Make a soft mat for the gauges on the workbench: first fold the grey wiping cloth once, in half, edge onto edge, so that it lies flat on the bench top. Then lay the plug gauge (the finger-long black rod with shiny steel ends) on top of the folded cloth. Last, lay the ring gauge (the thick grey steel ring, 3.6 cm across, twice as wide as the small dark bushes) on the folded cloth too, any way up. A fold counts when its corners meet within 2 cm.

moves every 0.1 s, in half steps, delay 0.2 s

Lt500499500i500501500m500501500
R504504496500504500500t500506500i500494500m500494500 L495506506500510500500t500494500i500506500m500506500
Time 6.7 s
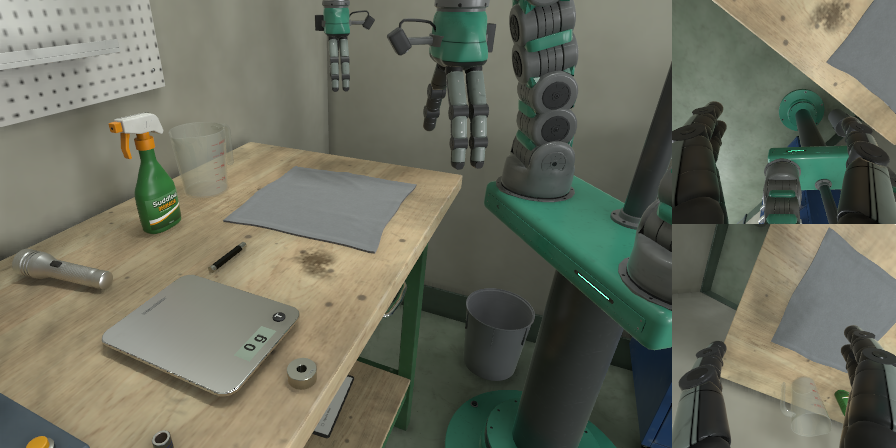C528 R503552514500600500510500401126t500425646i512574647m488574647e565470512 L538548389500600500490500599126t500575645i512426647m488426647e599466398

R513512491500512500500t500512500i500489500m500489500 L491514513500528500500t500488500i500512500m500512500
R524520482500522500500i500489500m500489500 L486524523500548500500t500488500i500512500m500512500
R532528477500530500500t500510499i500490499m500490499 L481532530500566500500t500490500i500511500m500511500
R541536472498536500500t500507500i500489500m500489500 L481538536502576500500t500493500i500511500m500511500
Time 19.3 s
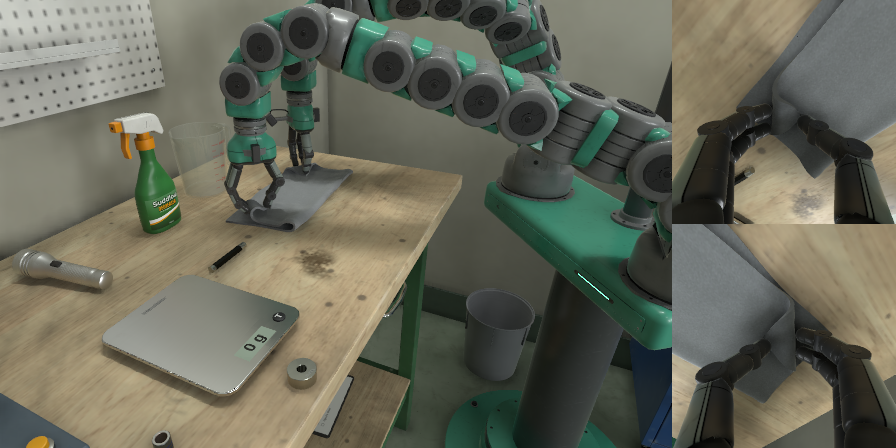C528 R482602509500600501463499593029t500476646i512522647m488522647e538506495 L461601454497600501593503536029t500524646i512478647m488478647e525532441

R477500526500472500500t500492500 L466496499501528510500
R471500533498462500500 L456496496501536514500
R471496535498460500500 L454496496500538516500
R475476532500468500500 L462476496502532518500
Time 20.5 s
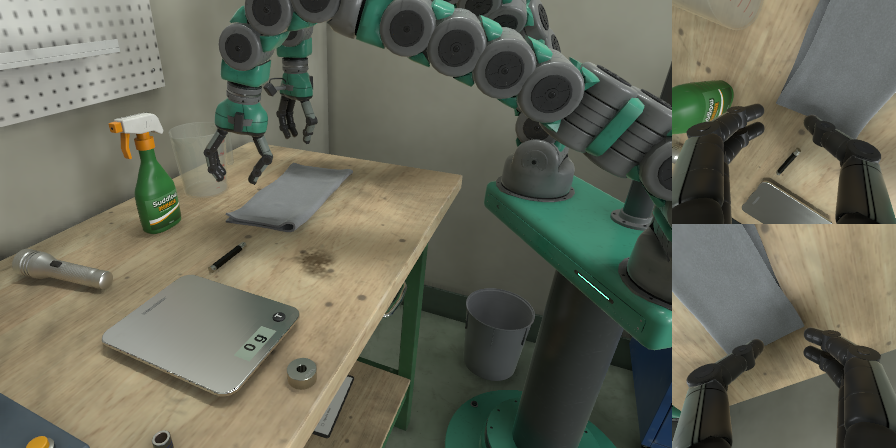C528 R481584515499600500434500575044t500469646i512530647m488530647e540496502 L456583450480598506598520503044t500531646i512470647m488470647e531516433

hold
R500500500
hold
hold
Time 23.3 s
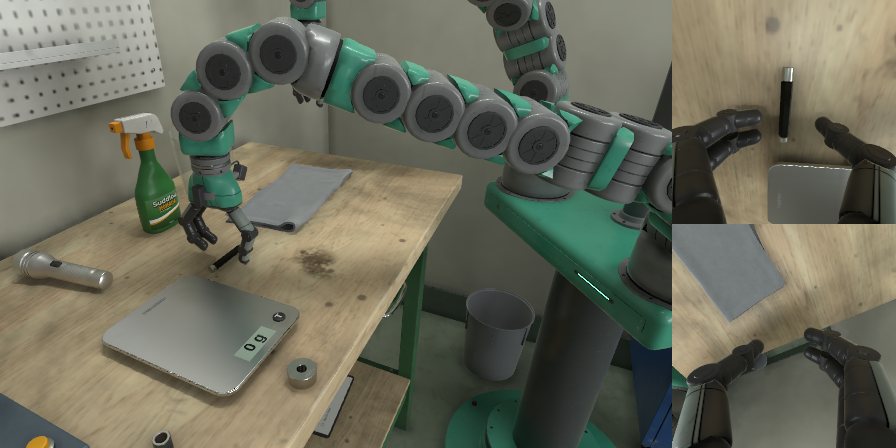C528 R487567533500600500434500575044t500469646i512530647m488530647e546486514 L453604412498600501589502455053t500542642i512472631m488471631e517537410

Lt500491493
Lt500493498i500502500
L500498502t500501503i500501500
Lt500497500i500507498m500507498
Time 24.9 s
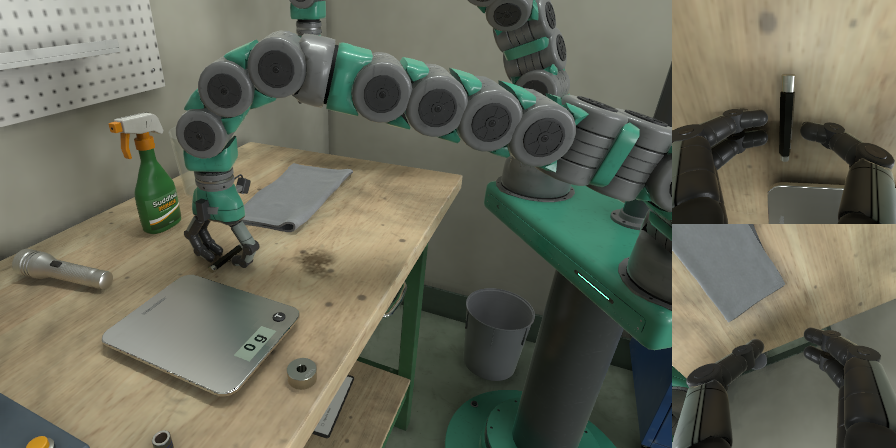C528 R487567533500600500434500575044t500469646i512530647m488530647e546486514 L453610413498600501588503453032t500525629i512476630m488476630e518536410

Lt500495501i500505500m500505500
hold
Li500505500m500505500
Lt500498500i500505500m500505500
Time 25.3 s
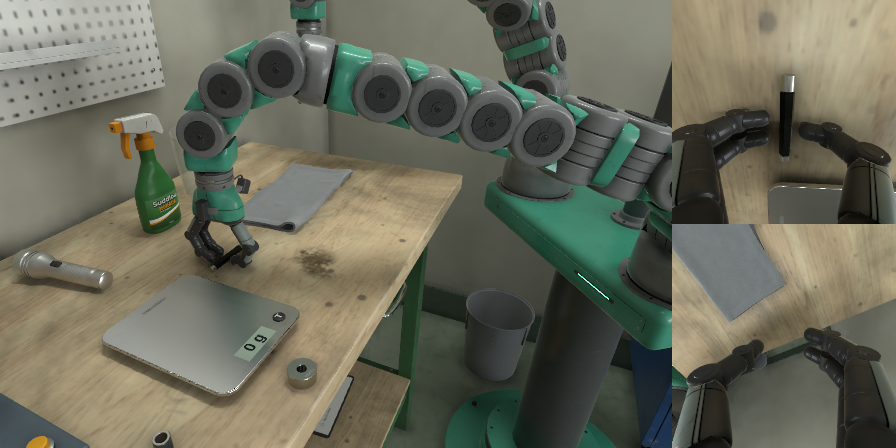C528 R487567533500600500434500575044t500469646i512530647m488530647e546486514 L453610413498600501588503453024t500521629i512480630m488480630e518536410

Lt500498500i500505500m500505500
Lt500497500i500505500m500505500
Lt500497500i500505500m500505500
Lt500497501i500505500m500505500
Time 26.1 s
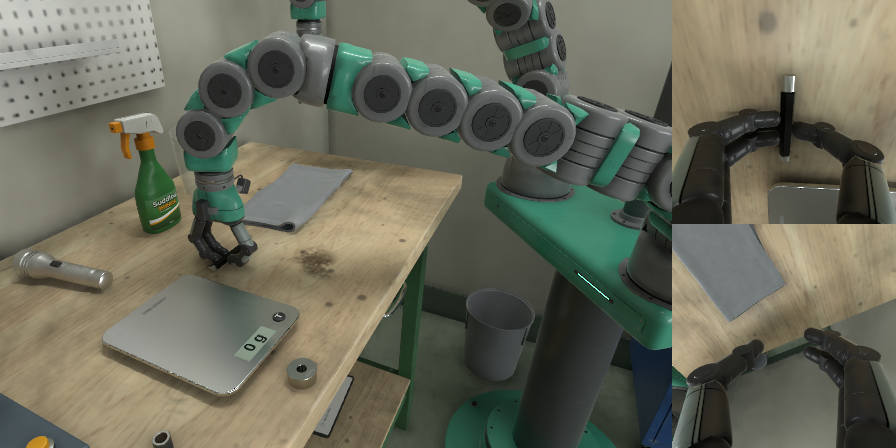C528 R487567533500600500434500575044t500469646i512530647m488530647e546486514 L453610413498600501588503453010t500516629i512489631m488489631e518536410

Lt500495497i500505497m500503497
hold
Lt500495498i500505498m500505498
hold
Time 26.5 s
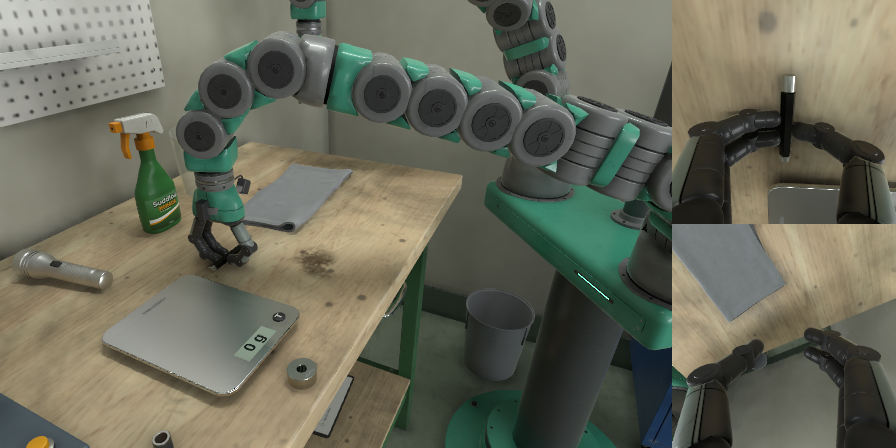C528 R487567533500600500434500575044t500469646i512530647m488530647e546486514 L453611413498600501588503453009t500516628i512489630m488490630e518536410

hold
L502488502t500495498
L503474506
L508456521
L515444538
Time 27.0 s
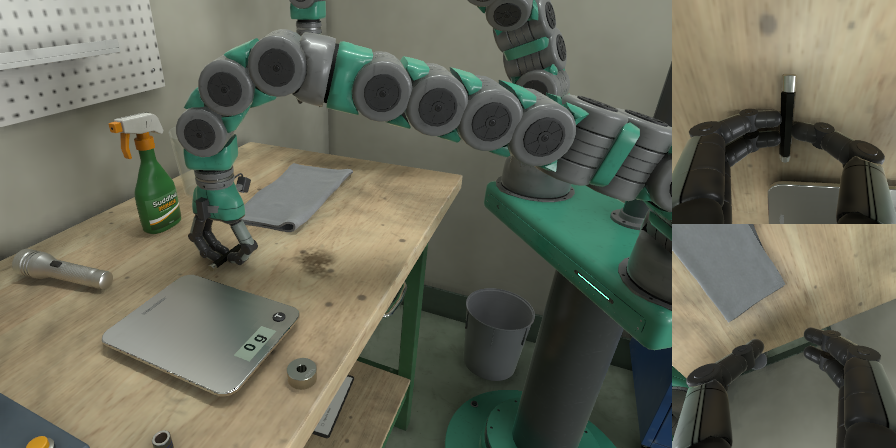C528 R487567533500600500434500575044t500469646i512530647m488530647e546486514 L453609413498600501588503453009t500516629i512490630m488490630e518536410

L523438556
L529440573
L534456588
L535478596
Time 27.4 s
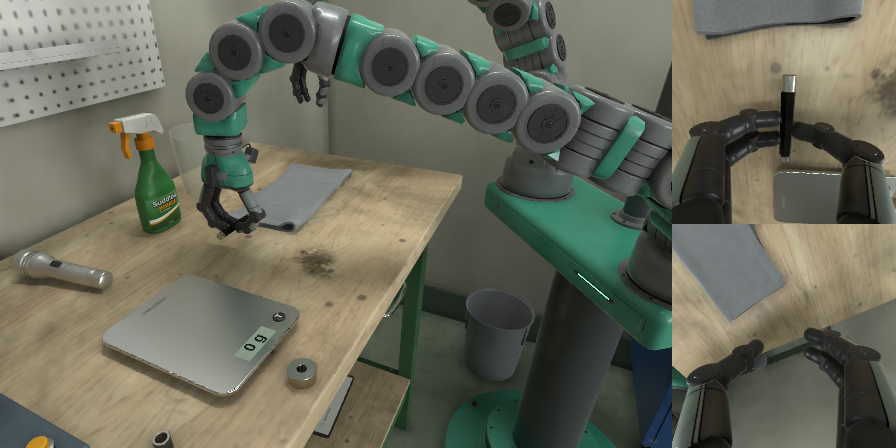C528 R487567533500600500434500575044t500469646i512530647m488530647e546486514 L457598423497600501588503453009t500516629i512490630m488490630e521529415

L539492598
L541498596
L539500598
L539502598
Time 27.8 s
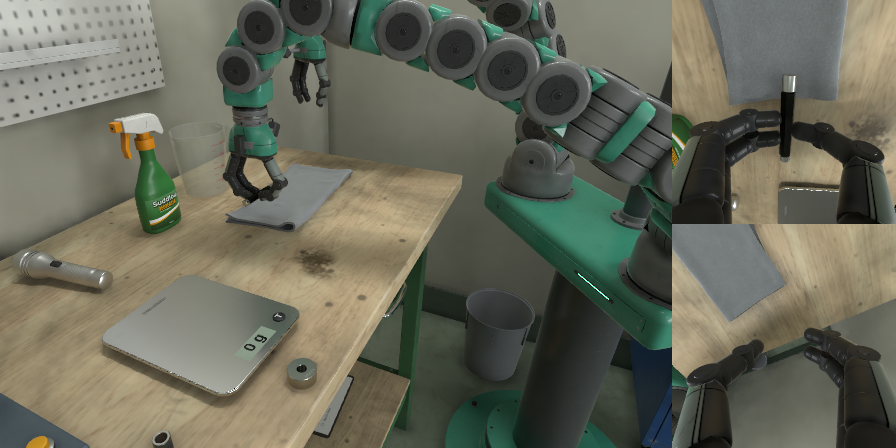C528 R487567533500600500434500575044t500469646i512530647m488530647e546486514 L467593446497600501588503453009t500516629i512490630m488490630e530518430

L539500600
L539498598
L539502598
L537508594
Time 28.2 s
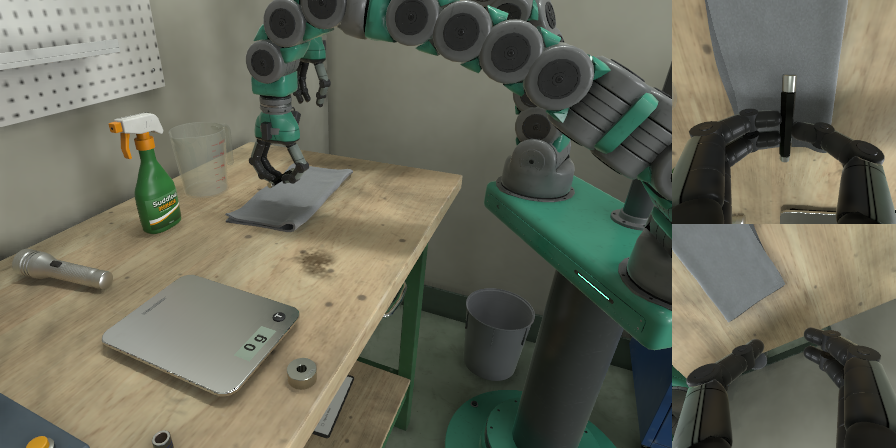C528 R487567533500600500434500575044t500469646i512530647m488530647e546486514 L474594464497600501588503453009t500516629i512490630m488490630e534516440

L533526577
L527542559
L517550538
L506548519
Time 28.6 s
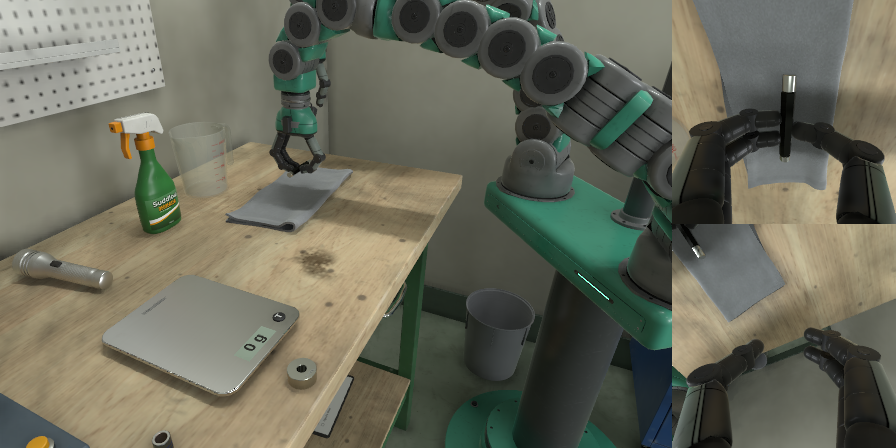C528 R487567533500600500434500575044t500469646i512530647m488530647e546486514 L482599484498600501588502453009t500516629i512490630m488490630e539518455

L501536506
L500524502t500496498i500504498m500503498
L498512500t500499500i500501500m500501500
Lt500501500i500499500m500499500
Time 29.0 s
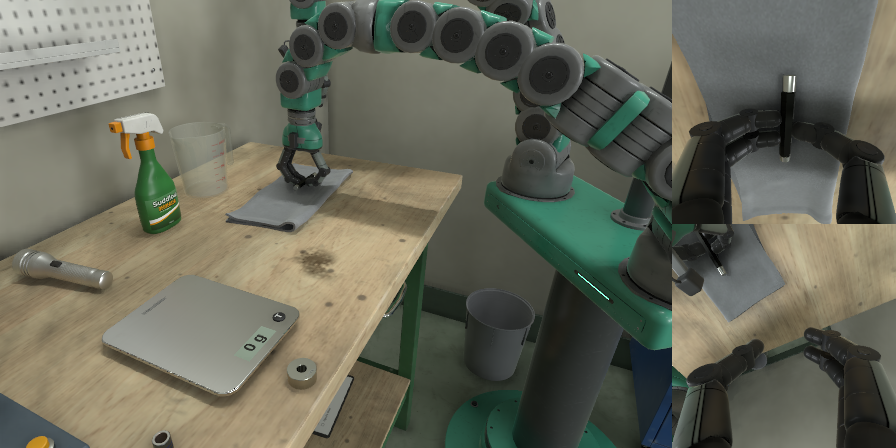C528 R487567533500600500434500575044t500469646i512530647m488530647e546486514 L483607486498600501588502453009t500516629i512490630m488490630e539522457

Lt500501500m500499500
Lt500502499i500498499m500498499
Lt500502500i500497500m500497500
Lt500506500i500492500m500492500
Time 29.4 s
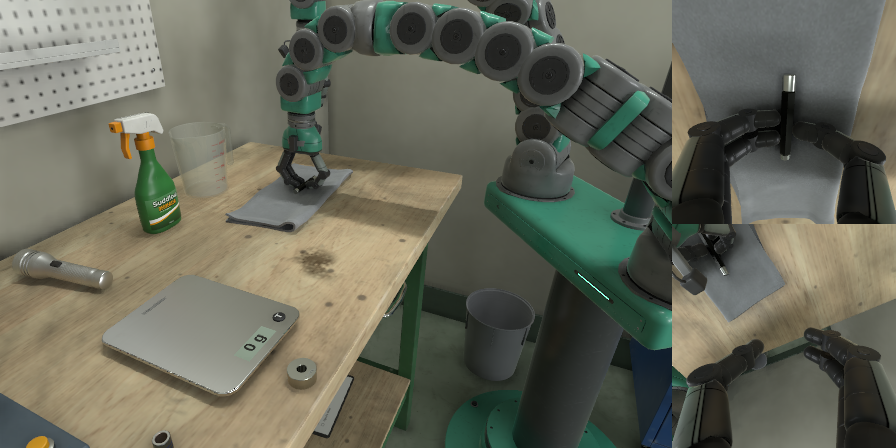C528 R487567533500600500434500575044t500469646i512530647m488530647e546486514 L483608486498600501588503453011t500517629i512489631m488489630e539522457

Lt500506500i500490500m500490500
Lt500504500i500492500m500492500
hold
hold
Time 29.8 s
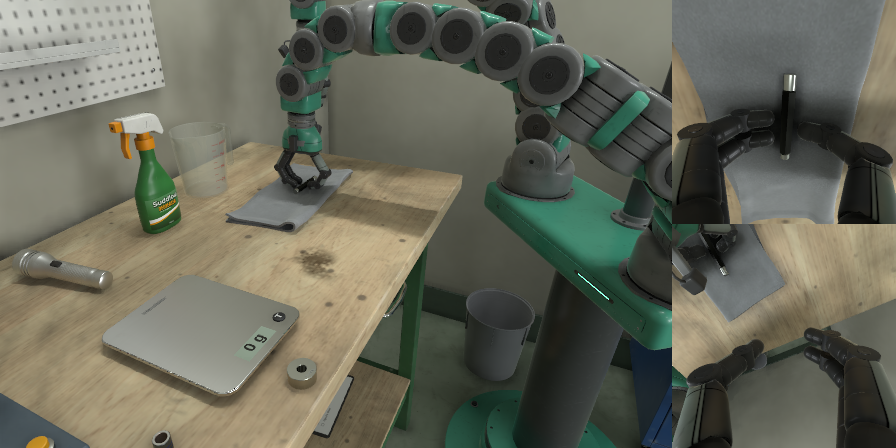C528 R487567533500600500434500575044t500469646i512530647m488530647e546486514 L483608486498600501588503453025t500523629i512481630m488481630e539522457

hold
L500496500
L500476496
L501454490t500502500i500497500m500497500
L501444468500492500500t500508500i500492500m500492500
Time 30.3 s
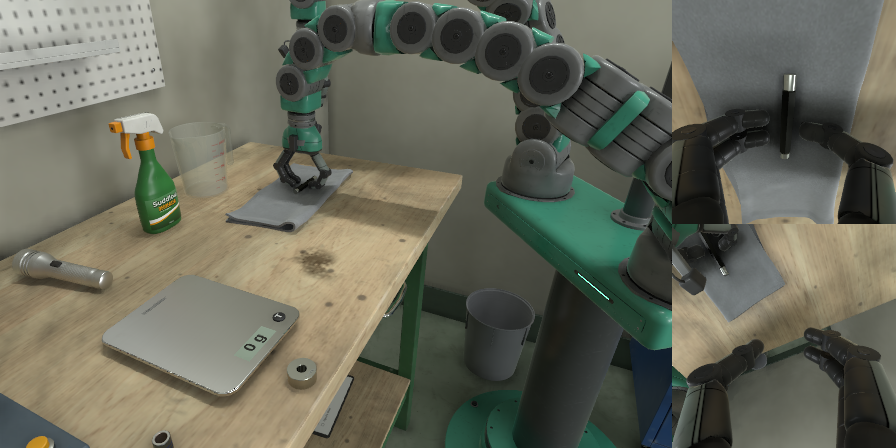C528 R487567533500600500434500575044t500469646i512530647m488530647e546486514 L483606486498600501588503453028t500523629i512478631m488478630e539521457

L504446440500482500500t500509501i500491500m500490500
L506460414500476498500
L508472398500472498500t500504501i500496500m500496500
L504482390500470498500
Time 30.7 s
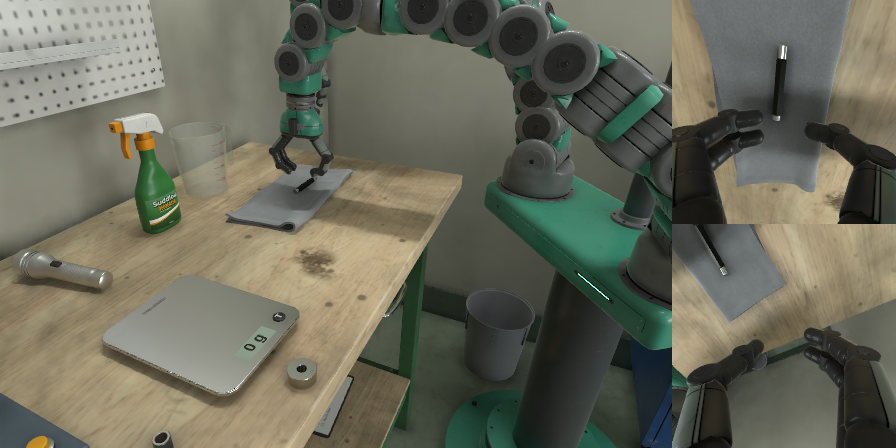C528 R487567533500600500434500575044t500469646i512530647m488530647e546486514 L484596477497600502592504461043t500530629i512471631m488471630e541514452

L505496388498470498500t500501500
L505498388498472498500
L507502388498472498500
L505502386498470498500
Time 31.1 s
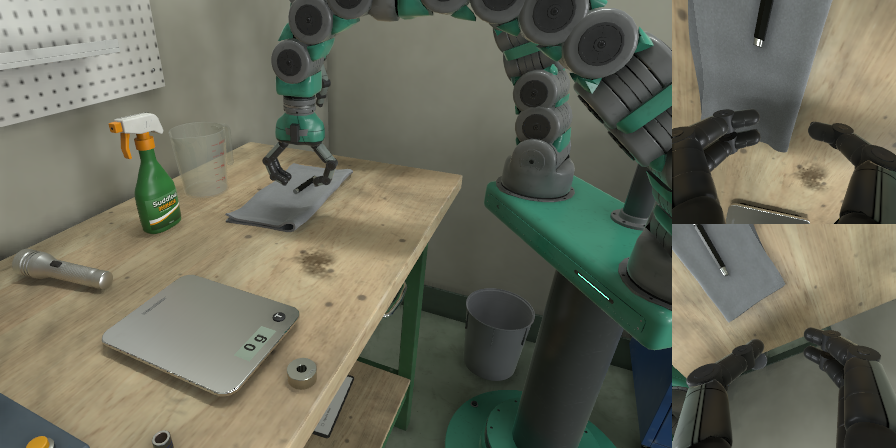C528 R487567533500600500434500575044t500469646i512530647m488530647e546486514 L485593454497600501598503482048t500533630i512468631m488468630e544505437

L507500388498470498500
L507500388500472498500
L507500388500472500500
L507500386498470500500
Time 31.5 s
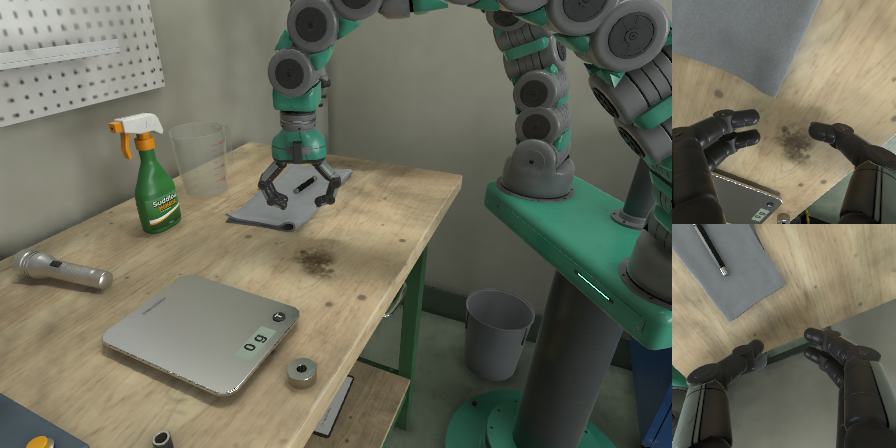C528 R487567533500600500434500575044t500469646i512530647m488530647e546486514 L486593429498600501600502504048t500533630i512468631m488468630e545501422

L507502388498470498500
L507504388498472498500
L507502388498472498500
L506502390500472498500
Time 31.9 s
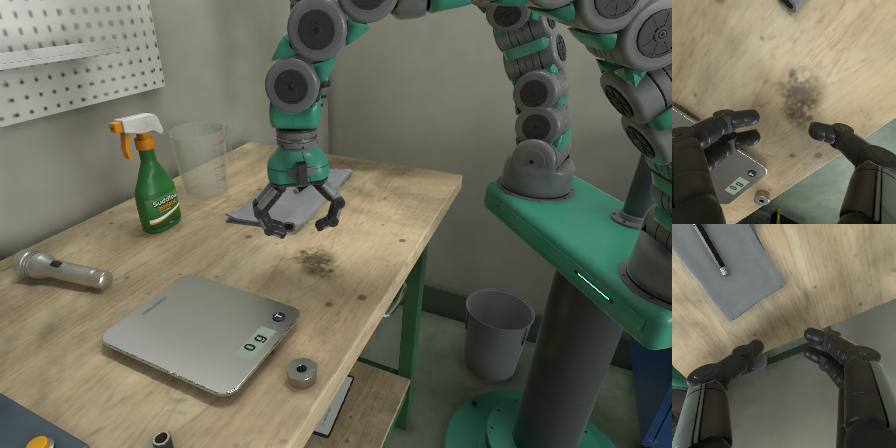C528 R487567533500600500434500575044t500469646i512530647m488530647e546486514 L487593405499600501597501525048t500533630i512468631m488468630e547500406

L507502388500470500500
L507502386498470500500
L507502388498472498500
L506508392498472498500
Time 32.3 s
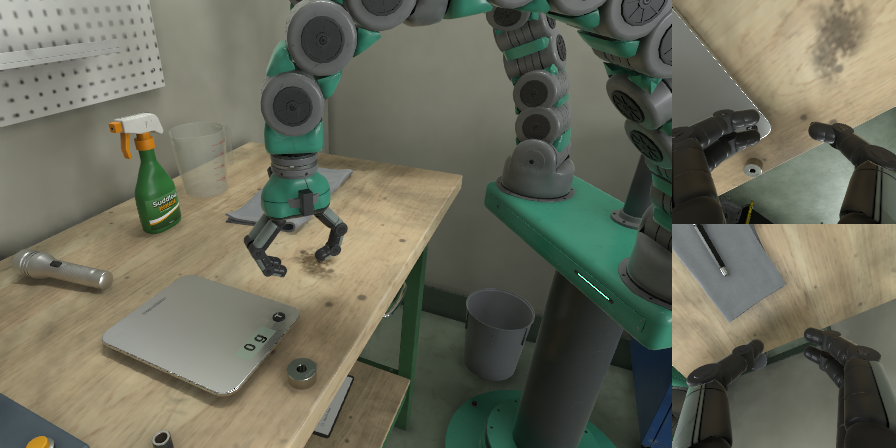C528 R487567533500600500434500575044t500469646i512530647m488530647e546486514 L488594381499600501589500546048t500533630i512468631m488468630e547500390

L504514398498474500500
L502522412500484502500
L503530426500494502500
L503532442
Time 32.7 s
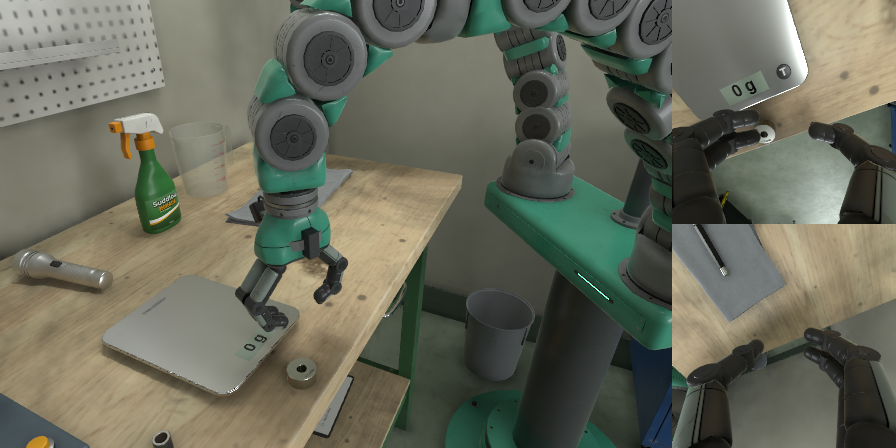C528 R487567533500600500434500575044t500469646i512530647m488530647e546486514 L489596358500600500578499562048t500533630i512468631m488468630e546504375

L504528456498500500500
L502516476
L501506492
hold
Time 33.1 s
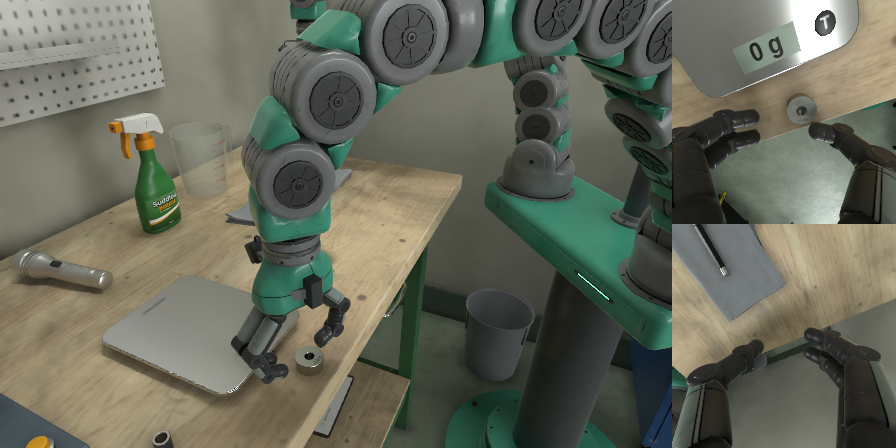C528 R487567533500600500434500575044t500469646i512530647m488530647e546486514 L490602346500600500578500563048t500533630i512468631m488468630e545509366

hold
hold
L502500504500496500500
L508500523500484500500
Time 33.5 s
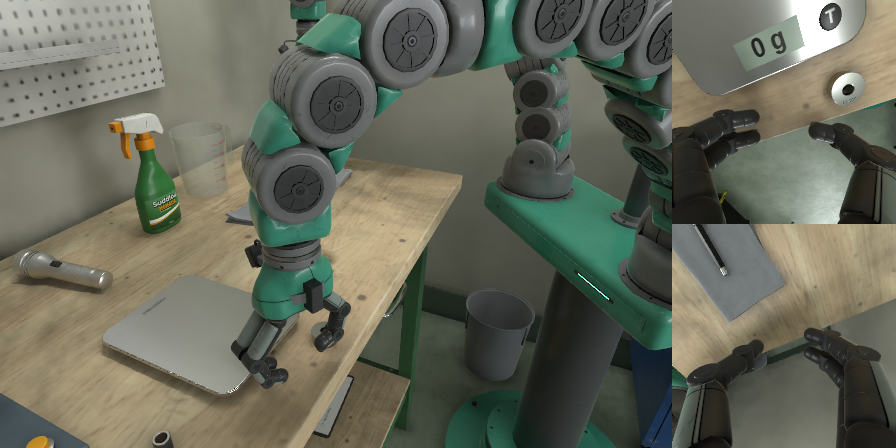C528 R487567533500600500434500575044t500469646i512530647m488530647e546486514 L490602346500600500578500563048t500533630i512468631m488468630e545509366

L516500544500470500500
L523502556500458500500
L521504558500454500500
L516514542502468500500
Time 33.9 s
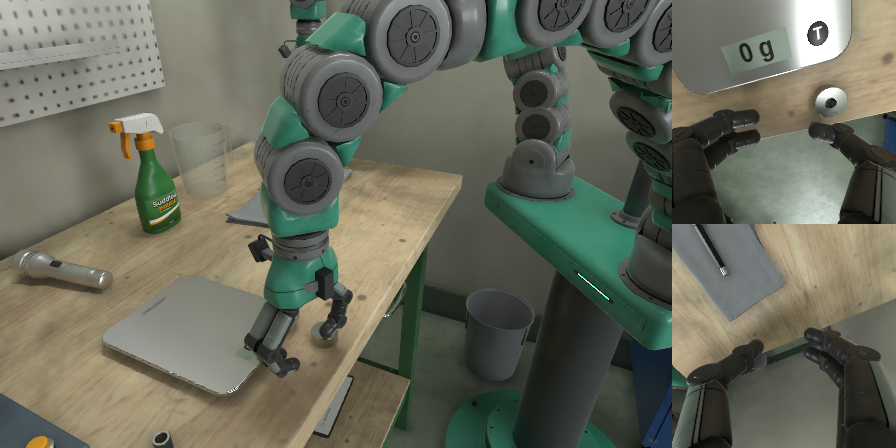C528 R487567533500600500434500575044t500469646i512530647m488530647e546486514 L493603354500600500563501577048t500533630i512468631m488468630e548506371

L506524521502486500500
L501532506
L500532502t500498500i500503500m500503500
L500524500t500494501i500505500m500505500
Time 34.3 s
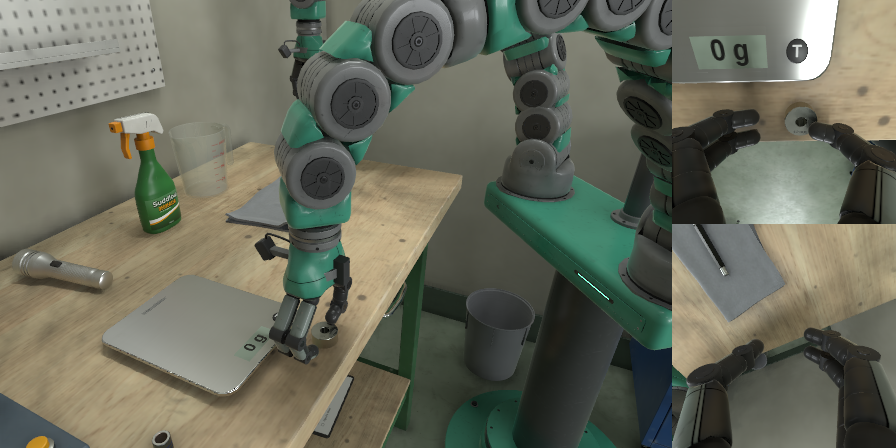C528 R487567533500600500434500575044t500469646i512530647m488530647e546486514 L495606360499600500551500586048t500533630i512468631m488468630e549505374

Li500505500
Li500505500m500505500
Li500505500m500505500
Li500505500m500505500
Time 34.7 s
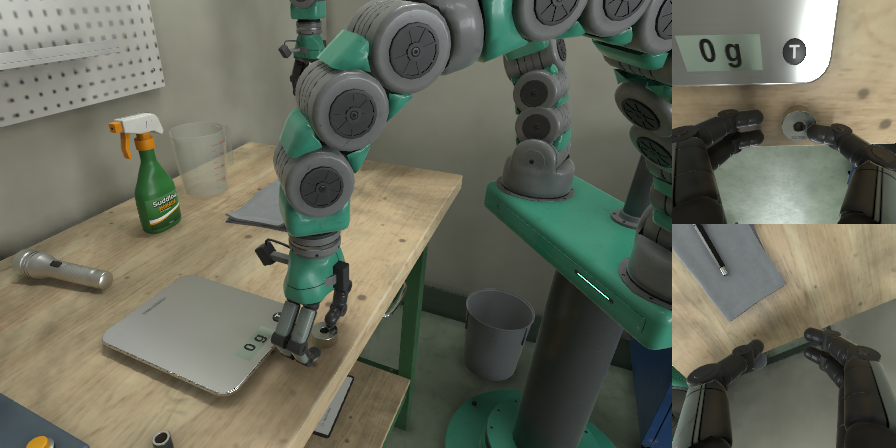C528 R487567533500600500434500575044t500469646i512530647m488530647e546486514 L495608360500600502551498586041t500530626i512473631m488473630e548506373

Li500505500m500505500
Lt500503504i500505500m500505500
Li500505500m500505500
Li500505500m500505500
